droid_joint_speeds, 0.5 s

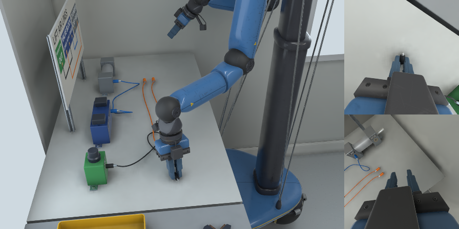R joints -21 -32 139 -24 -77 40, 352 -208 186, 58 -21 -79, -34 -94 0, 30. L joints 45 2 88 -10 -86 70, 321 509 15, -8 16 -98, 91 41 0, 13. Torso joints 791. Base. Camera 279 1313 810, 5 -82 -58, -100 -4 -3

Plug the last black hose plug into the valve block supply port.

[0.00, 0.00, 0.00, 0.00, 0.00, 0.00, 0.68, -0.02, -0.02, 0.16, 0.00, -0.13, -0.04, 0.92, 0.000, 0.000, 0.000, 0.000]
